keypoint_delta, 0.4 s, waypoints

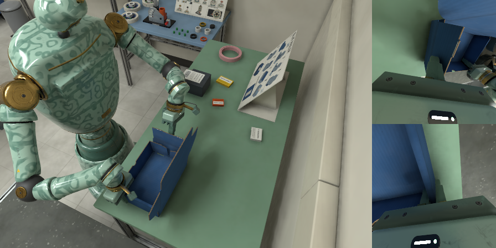R -238 920 366, 8 100 -3, -43 0 -90, 9. L -66 815 592, -14 91 -38, -39 -41 -83, 0. Base. Camera 1726, 0 78 62, 100 1 0

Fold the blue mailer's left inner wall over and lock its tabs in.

R500500500496500492504500509 L485495466509510519513509528 B500500500
